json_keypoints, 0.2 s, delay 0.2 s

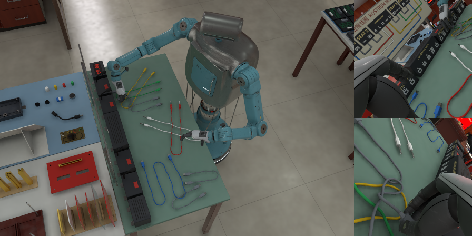R 520 -317 41, 11 -4 -99, 29 96 -1, 10, tips 15 32 124, 20 57 125, 4 57 125. L 422 255 183, 19 -23 -96, -61 74 -29, 96, tips 15 12 123, 21 -106 124, 4 -106 125. Base. Camera 1108 845 1795, -37 -40 -84, -77 63 4
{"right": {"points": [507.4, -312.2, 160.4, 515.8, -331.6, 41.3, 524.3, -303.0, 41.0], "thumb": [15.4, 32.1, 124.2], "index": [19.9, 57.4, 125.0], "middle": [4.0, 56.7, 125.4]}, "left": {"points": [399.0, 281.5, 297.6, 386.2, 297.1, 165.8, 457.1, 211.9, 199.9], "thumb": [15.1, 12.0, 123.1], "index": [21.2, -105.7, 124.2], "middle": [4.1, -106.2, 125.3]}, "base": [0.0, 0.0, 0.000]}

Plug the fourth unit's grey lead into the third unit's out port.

{"right": {"points": [508.2, -313.1, 158.2, 520.1, -328.1, 39.3, 525.7, -308.9, 39.1], "thumb": [17.6, 57.9, 114.1], "index": [19.8, 41.9, 118.2], "middle": [4.8, 46.4, 120.6]}, "left": {"points": [398.7, 281.7, 297.4, 385.9, 297.2, 165.6, 456.8, 211.9, 199.8]}, "base": [0.2, -0.1, 0.000]}
